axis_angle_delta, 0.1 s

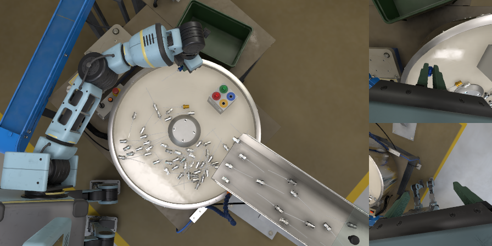R 395 -176 283, 0 0 -100, 0 -100 0, 110. L 483 640 56, -11 -7 -99, 60 -80 -1, 12. Base. Camera 498 290 1042, 0 14 -99, 100 5 0

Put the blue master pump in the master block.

right position: 0.0 0.0 0.0
left position: 2.1 -1.4 4.8; rotation: 0.67 -0.73 0.14 13.2; gripper: 0.0
base: 0.0 0.0 0.0
